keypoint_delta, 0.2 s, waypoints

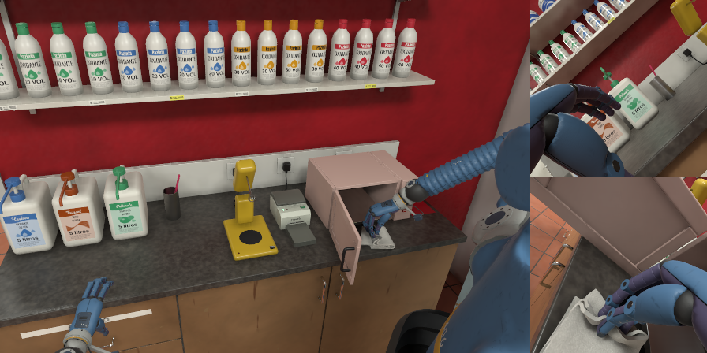R 453 922 1177, -12 99 1, -99 -12 6, 1, tips 15 29 144, 24 44 144, 6 46 142, -10 42 137. L -440 895 767, -5 65 76, 4 76 -65, 116, tips 15 27 139, 23 -111 142, 6 -111 142, -10 -112 137. Camera 1821, 1 50 87, 100 -3 0

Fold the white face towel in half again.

R500499500496500501505501500t501512499i498492496m500496498r500501500 L500500500
